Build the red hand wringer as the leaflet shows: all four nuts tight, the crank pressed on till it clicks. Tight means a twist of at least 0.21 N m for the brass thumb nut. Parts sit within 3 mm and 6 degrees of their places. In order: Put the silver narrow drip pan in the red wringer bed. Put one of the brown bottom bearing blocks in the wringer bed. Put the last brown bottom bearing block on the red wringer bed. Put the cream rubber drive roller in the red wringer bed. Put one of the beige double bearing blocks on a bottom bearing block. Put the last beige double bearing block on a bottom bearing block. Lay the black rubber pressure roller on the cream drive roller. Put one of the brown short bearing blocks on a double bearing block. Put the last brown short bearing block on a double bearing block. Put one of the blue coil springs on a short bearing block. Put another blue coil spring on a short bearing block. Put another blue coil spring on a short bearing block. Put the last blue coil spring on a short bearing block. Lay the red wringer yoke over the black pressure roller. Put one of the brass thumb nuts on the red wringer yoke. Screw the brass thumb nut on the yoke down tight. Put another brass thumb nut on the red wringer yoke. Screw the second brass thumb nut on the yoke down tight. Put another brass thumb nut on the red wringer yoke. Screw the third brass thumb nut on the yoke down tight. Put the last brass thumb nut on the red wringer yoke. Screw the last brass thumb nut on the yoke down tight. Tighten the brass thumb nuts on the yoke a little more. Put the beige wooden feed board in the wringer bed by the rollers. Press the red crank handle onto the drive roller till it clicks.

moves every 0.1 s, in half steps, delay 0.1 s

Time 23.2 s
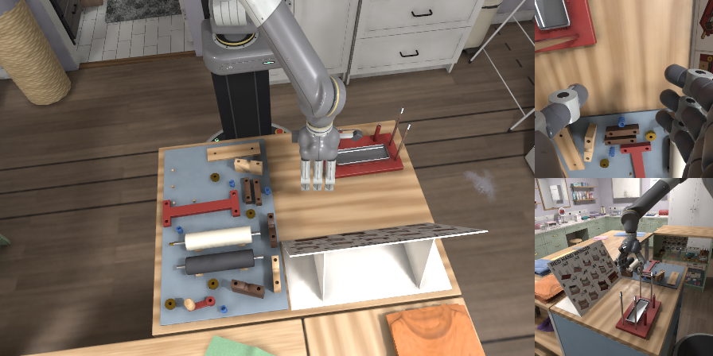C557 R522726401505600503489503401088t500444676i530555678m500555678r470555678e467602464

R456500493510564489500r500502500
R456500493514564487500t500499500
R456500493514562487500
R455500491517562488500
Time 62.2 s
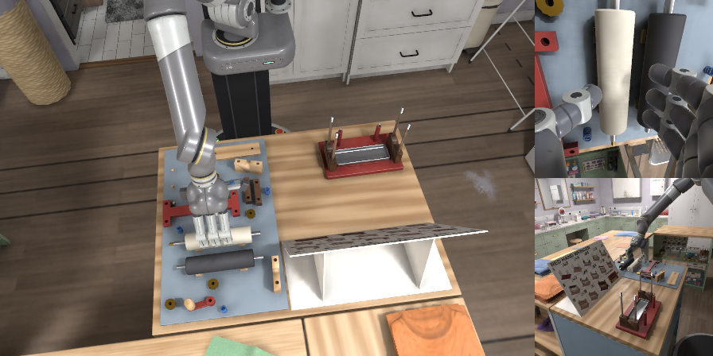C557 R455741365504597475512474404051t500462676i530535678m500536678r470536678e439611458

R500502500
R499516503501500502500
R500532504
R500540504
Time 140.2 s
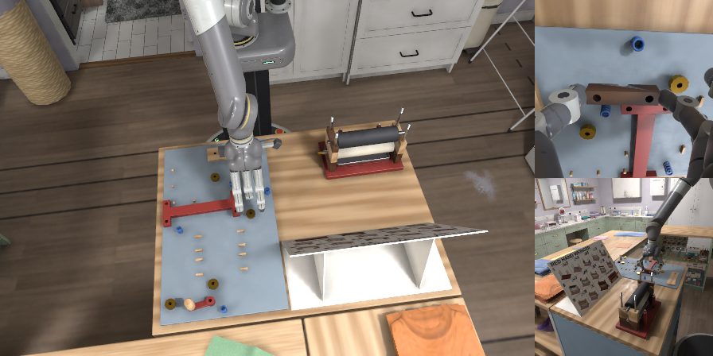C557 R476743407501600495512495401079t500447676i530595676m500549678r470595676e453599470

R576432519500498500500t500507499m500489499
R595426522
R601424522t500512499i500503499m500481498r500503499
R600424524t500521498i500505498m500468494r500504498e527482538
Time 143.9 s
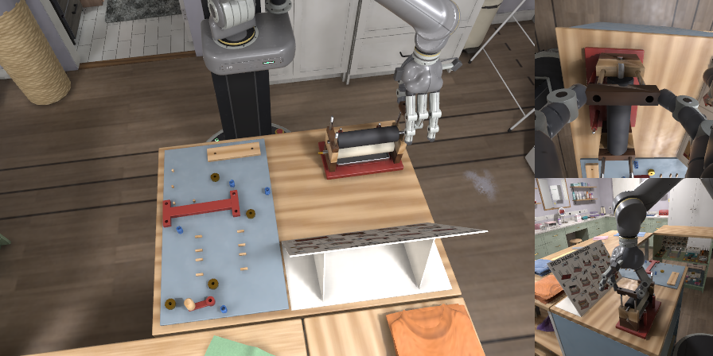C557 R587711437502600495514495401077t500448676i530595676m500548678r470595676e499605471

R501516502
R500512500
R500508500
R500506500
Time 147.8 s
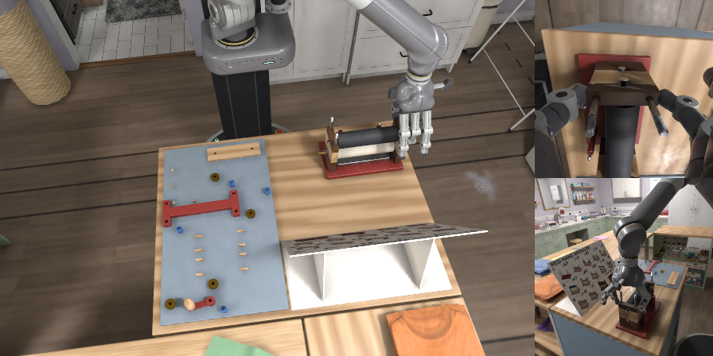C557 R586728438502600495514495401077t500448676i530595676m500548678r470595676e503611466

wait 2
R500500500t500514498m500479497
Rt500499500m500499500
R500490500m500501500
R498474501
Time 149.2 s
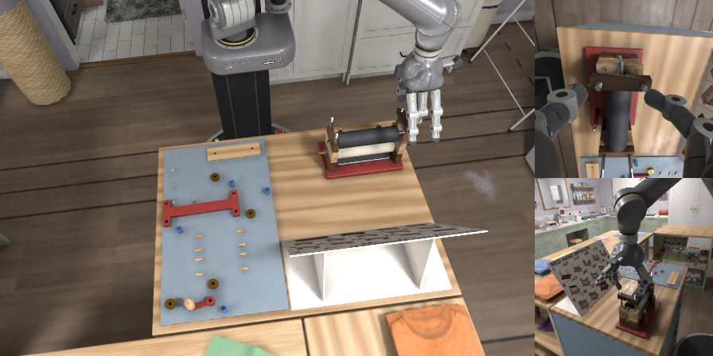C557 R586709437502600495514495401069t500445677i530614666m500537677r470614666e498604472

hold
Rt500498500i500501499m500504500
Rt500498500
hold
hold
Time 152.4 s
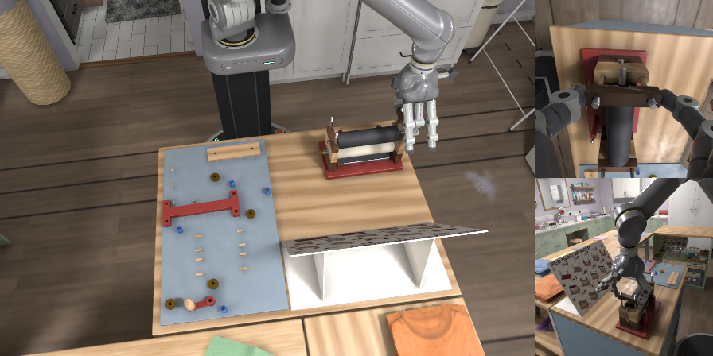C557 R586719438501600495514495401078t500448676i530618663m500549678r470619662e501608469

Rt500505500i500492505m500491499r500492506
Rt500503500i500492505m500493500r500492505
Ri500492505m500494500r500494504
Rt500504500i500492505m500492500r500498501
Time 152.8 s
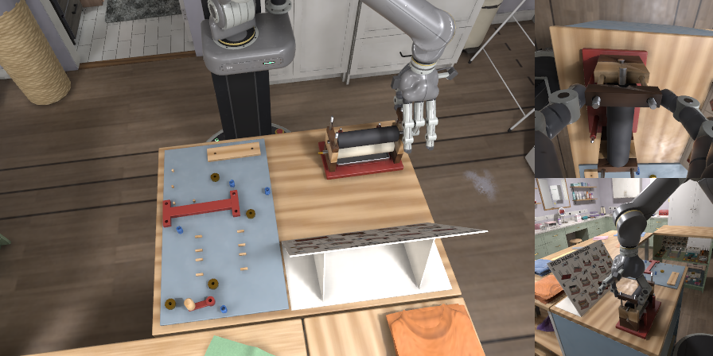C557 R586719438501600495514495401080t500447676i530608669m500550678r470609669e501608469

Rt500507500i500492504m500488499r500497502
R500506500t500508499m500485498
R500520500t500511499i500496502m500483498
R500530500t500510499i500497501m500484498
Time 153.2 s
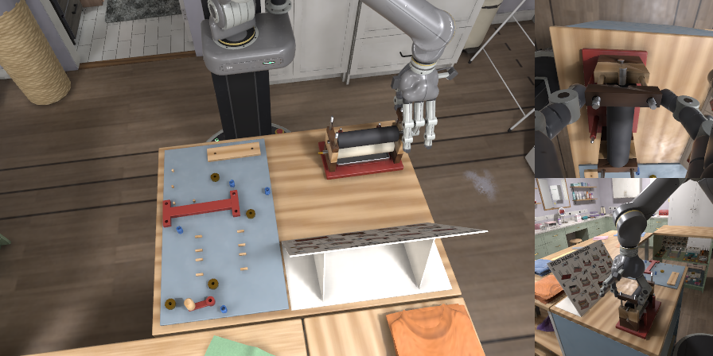C557 R586719438501600495514495401079t500447676i530598675m500549678r470605672e501608469

R500534500502498499500t500509500i500497501m500486499
R500532500t500508500m500488499
R502526499t500507500m500490499
R502520499501500497500
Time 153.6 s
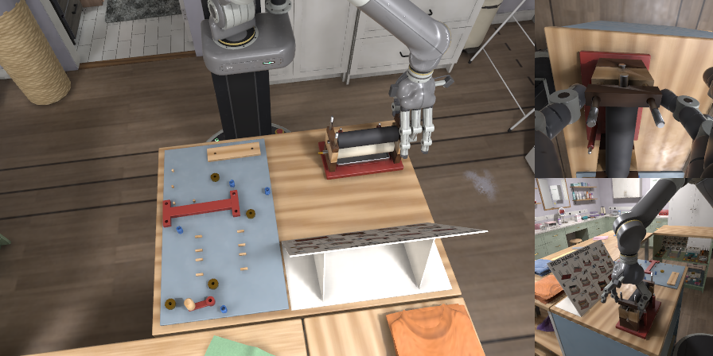C557 R586726438501600496514495401079t500447676i530595676m500549678r470603673e503610466

R500514500
R500510500m500488499
hold
Rm500487499
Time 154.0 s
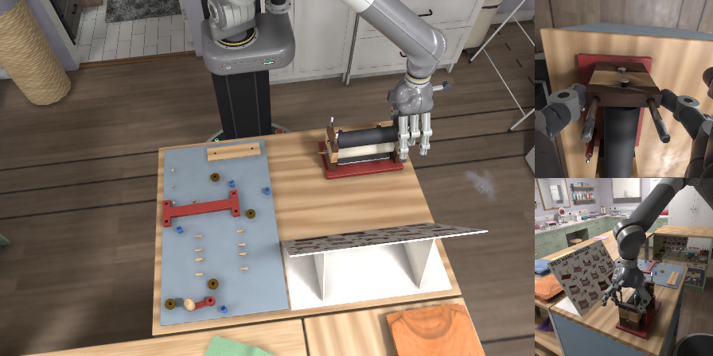C557 R586730437502600496514496401079t500447676i530594676m500550678r470603673e503612465

Rt500509499m500486498
Rt500510499m500484498
Rt500505500m500492500
Rt500499500m500500501
Rt500498500m500502500
R500500500t500497500m500502500
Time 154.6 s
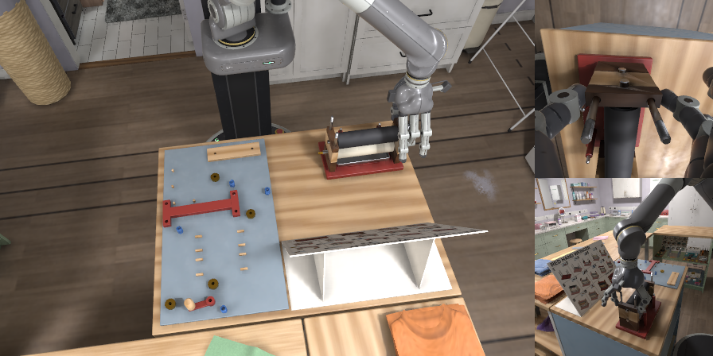C557 R586730437502600496514496401080t500447676i530594676m500551678r470603673e503612465

Rt500496500m500503499
Rt500494500i500509496m500506500r500506496
Rt500496500i500519490r500511492
Rt500497500i500520489r500512492
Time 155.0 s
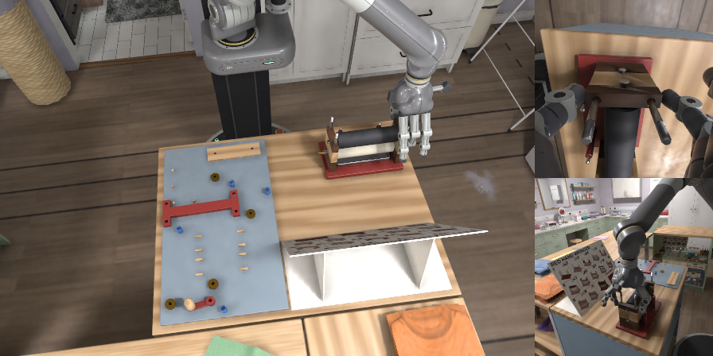C557 R586730438502600496514496401088t500443676i530596675m500554678r470604672e503612465

Ri500516489r500513490
Ri500511491r500511491
Ri500505496r500505495
Ri500510491r500505496
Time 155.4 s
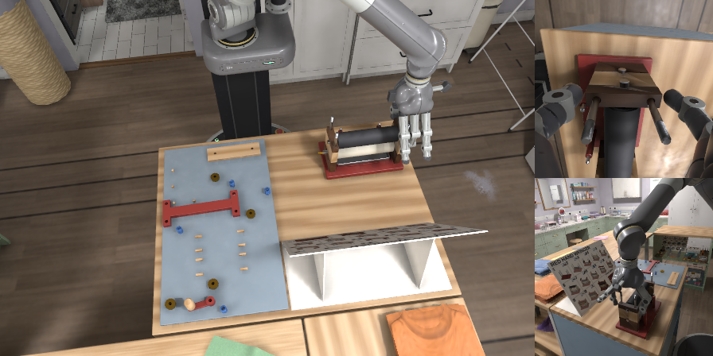C557 R586730437502600496514496401094t500440676i530616664m500558678r470618663e503612465

Ri500509492r500505496
R500494500i500505496
R500482500i500504496r500504496
R500464500i500502498
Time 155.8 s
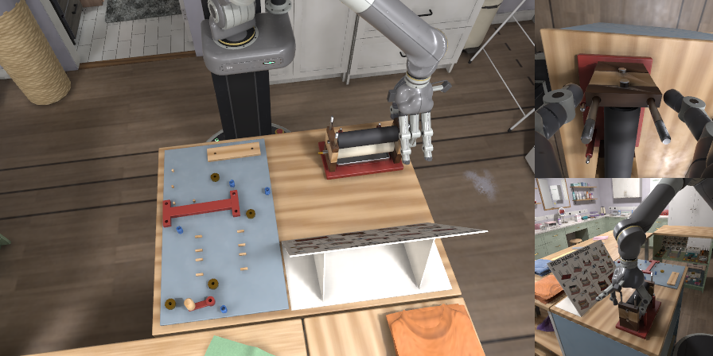C557 R586729437502600496514496401094t500440676i530623659m500558678r470622659e503611465

R501448502
R501436502
R500428500
R497434499
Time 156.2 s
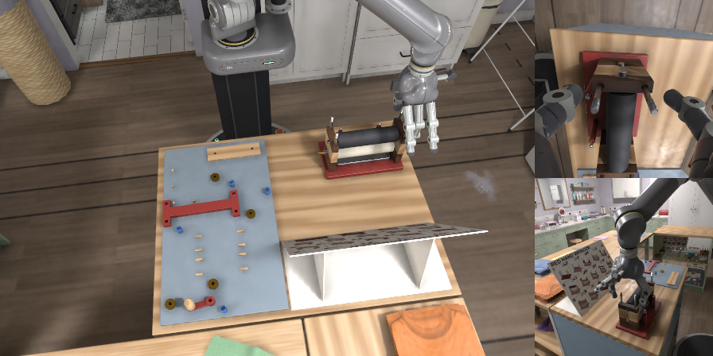C557 R587719438502600496514496401094t500440676i530625657m500558678r470624657e500607469

R498452501
R501472502501500502500e496496500
hold
hold
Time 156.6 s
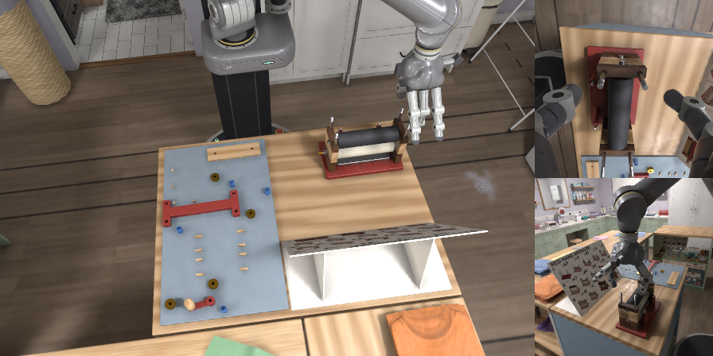C557 R586707438502600496514496401094t500440676i530625657m500558678r470624657e498604472

hold
hold
R482486493500498500500t500508500m500492500
R461472484500496500500t500511500m500489500
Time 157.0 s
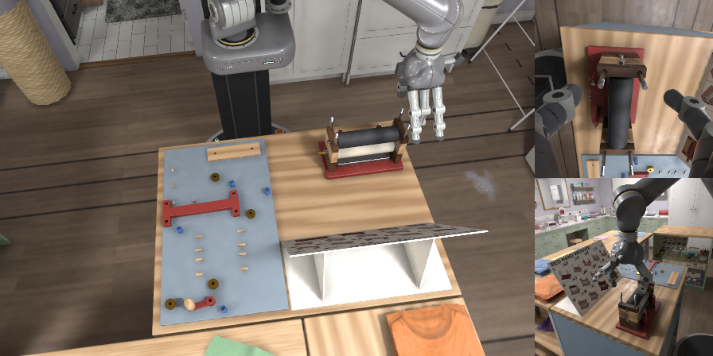C557 R586707438502600496515496401094t500440676i530625657m500557678r470624657e498604471

R432470473500494500500t500510500m500489500
R408480464501490502500t500510500m500488500
R390492452503488501500t500511500m500488500
R381498447503488501500t500511500m500488500
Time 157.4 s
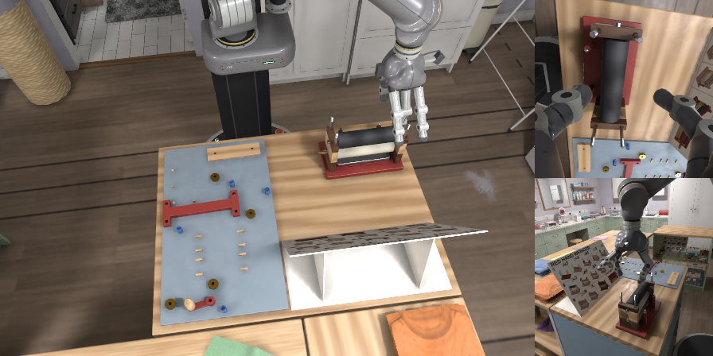C557 R569702431502600496521496402068t500452676i530625657m500543679r470624657e488598475

R379502448501486502500t500512500m500487500
R381508451501486502500t500512500m500489500
R381518456502486504500t500511500m500494500e450490511
R381528456502486504500t500506500m500496500
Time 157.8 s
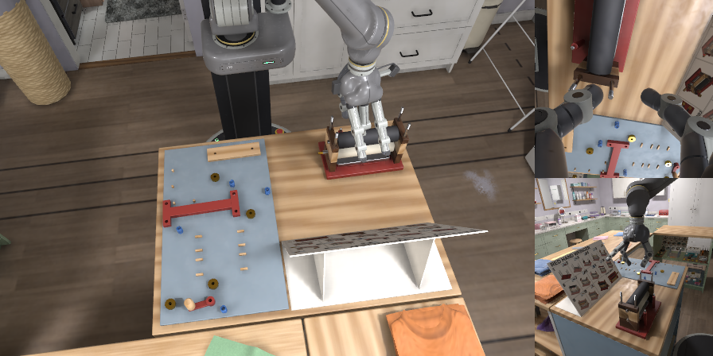C557 R542703420502600497532497405040t500466676i530625657m500529679r470624657e474593481

R381536456503484501500t500502499m500495499
R383546461503482501500t500502500m500499500
R390562463502482504500
R400576465502482504500m500501500
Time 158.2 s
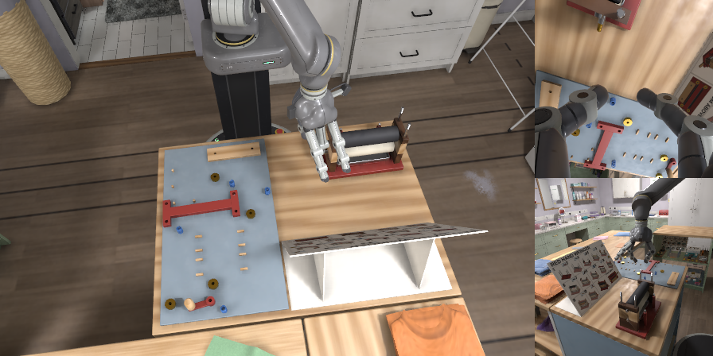C557 R516712412502600499544498410032t500470676i530625657m500526678r470624657e464592481

R408584470501482502500
R415588476501482502500
R427582482501484502500e466530452
R442574486500488500500e468530457
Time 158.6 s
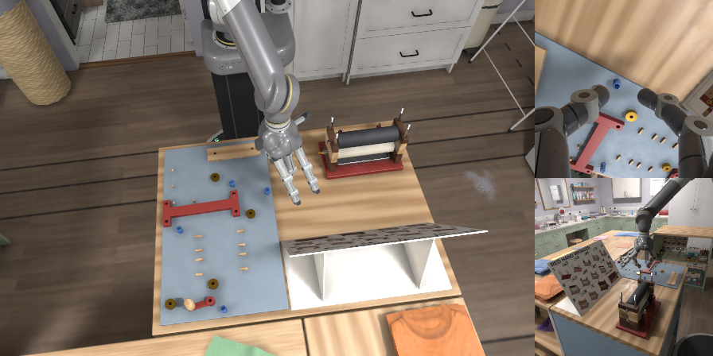C557 R496731406500600501557501417032t500471676i530625657m500526678r470624657e457597472

R462560488498492501500e480526465
R481546491
R493526494498498501500
hold
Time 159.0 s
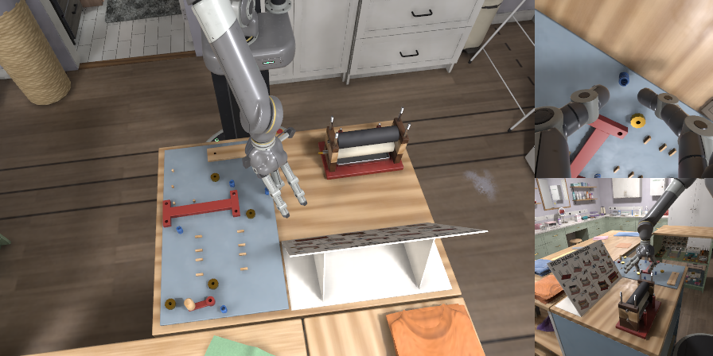C557 R488744404500600501561501421032t500471676i530625657m500526678r470624657e451604463

R498498501
hold
R500502500
R500516500
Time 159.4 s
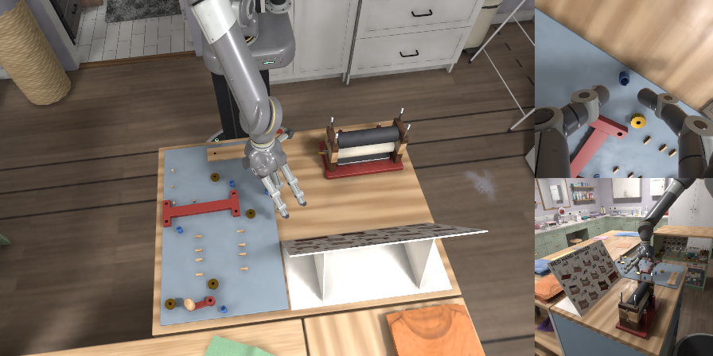C557 R488744404500600500561500421032t500471676i530625657m500526678r470624657e451604463

R500532500
R500540500
R500538500
R498528501
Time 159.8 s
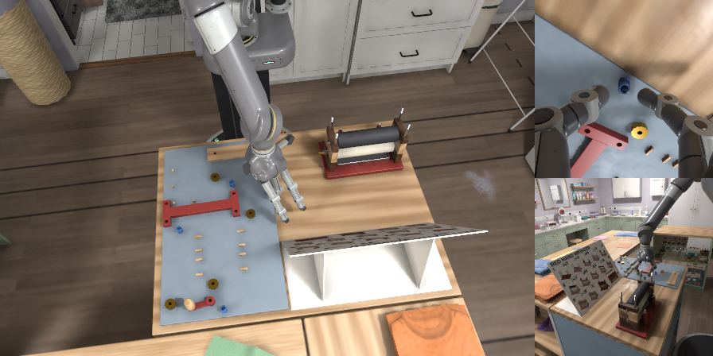C557 R488752403500600501561501421032t500471676i530625657m500526678r470624657e452608458

R500516500
R500510500
R500508500
hold
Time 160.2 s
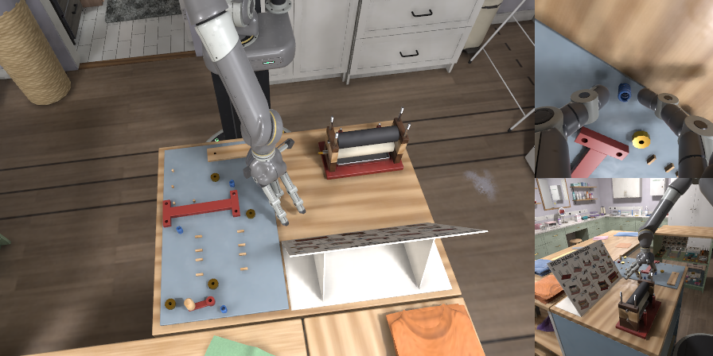C557 R488755403500600501561500421032t500471676i530625657m500526678r470624657e452609456

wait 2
Rt500509500m500491500
Rt500503499m500496499
Rt500511497i500495504m500484495r500496504
Rt500505500i500499500m500495500r500501500
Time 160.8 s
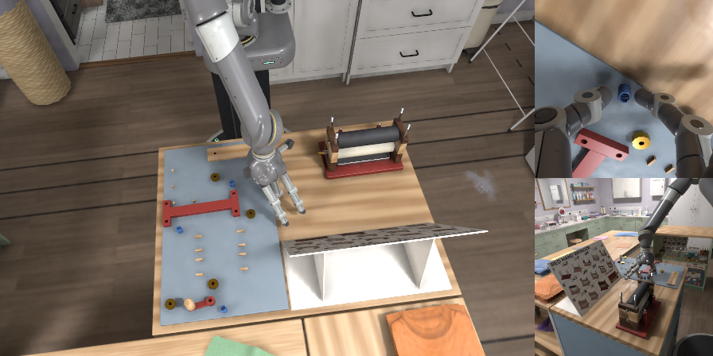C557 R488755403500600500561500421022t500476676i530625657m500521678r470624657e452610456

Ri500501499
Rt500501500i500502498m500498500r500501499
Rt500510495i500497503m500483492r500497502
Rt500519491i500493506m500471485r500494505
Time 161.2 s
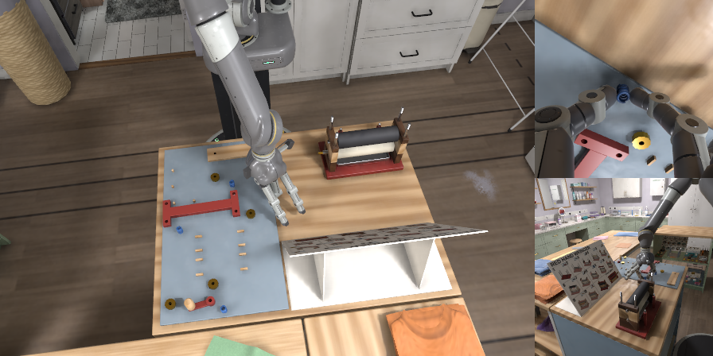C557 R488755403500600500561500421013t500480676i530624657m500516678r470624658e452610456

Rt500520490i500492506m500471484r500492507
Rt500521491i500492506m500469484r500493505
Ri500492506r500495504
Ri500492505r500495503
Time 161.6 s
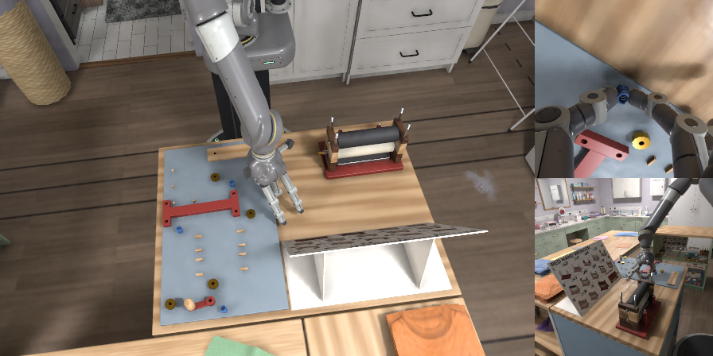C557 R488755403500600500561500421008t500482674i530616664m500514676r470613667e452610456

Ri500492505r500494504
Ri500492505
Ri500492505r500495503
R500488500i500492504
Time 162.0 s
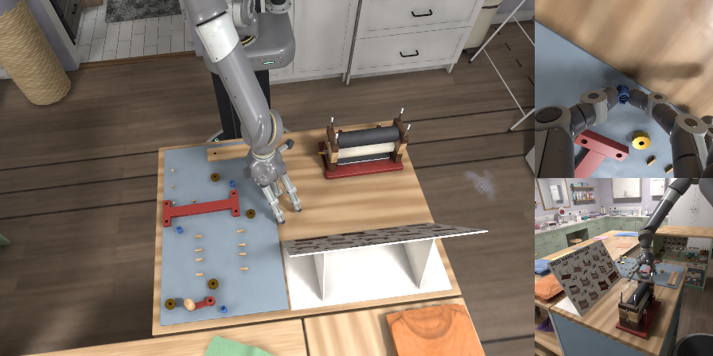C557 R488755403500600500561500421008t500482674i530606670m500514676r470607671e452610456

R500466500i500492504
R506444504i500494503r500497501
R514430507
R526426510i500498501r500497501
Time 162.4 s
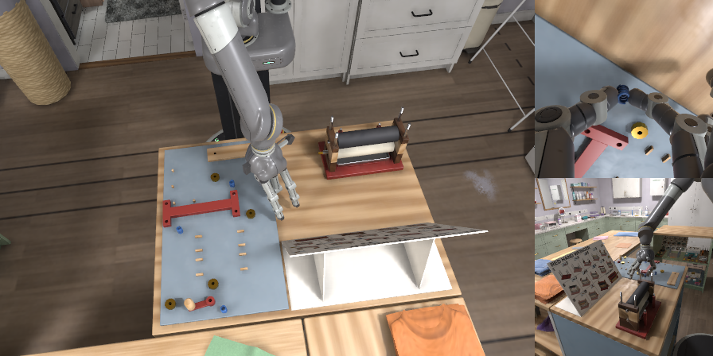C557 R488748404500600500561500421008t500482674i530597675m500514676r470603673e452606460

R538428516r500495502
R554428524
R573422532r500495502
R585420535
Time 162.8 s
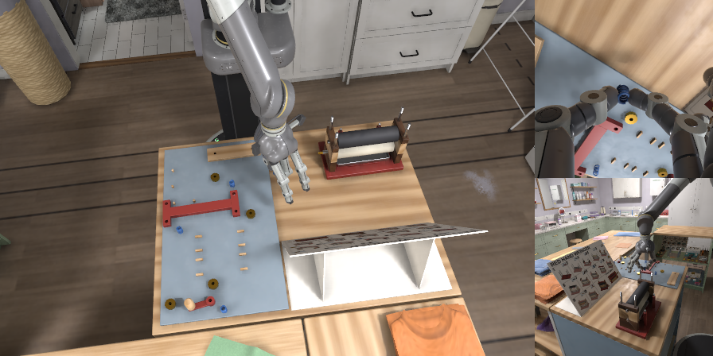C557 R497732407500600500561500421008t500482674i530595676m500514676r470597675e456598471

R591424539
R595428539e527486527
R600434540
R592446536
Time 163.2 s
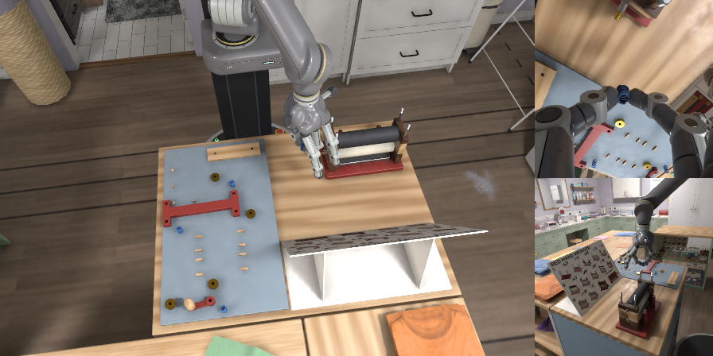C557 R517714415500600500561500421008t500482674i530595676m500514676r470595676e463593480

R582460532
R561480526
R535504515
R516512506
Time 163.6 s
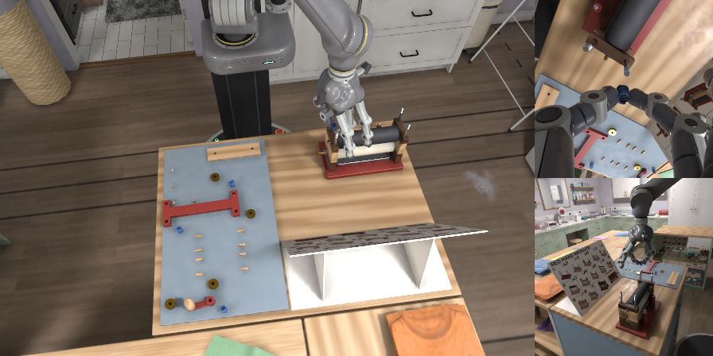C557 R535705422500600500561500421008t500482674i530595676m500514676r470595676e469592482

hold
R500502500
hold
hold
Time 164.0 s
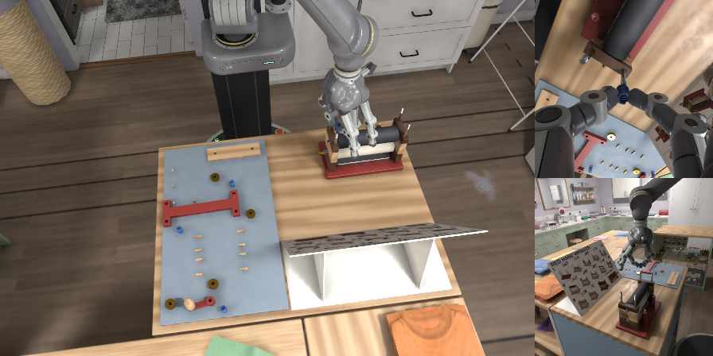C557 R537707423500600500561500421008t500482674i530595676m500514676r470595676e470593480

R500506500496500500500
R500512500493500499500
R499512503
R498508501
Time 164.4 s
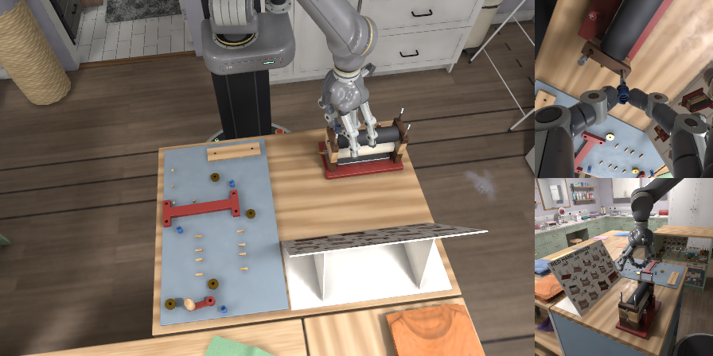C557 R537709423500600498561498421008t500482674i530595676m500514676r470595676e470592481

R497506499
R500506500
R500506500
R500506500
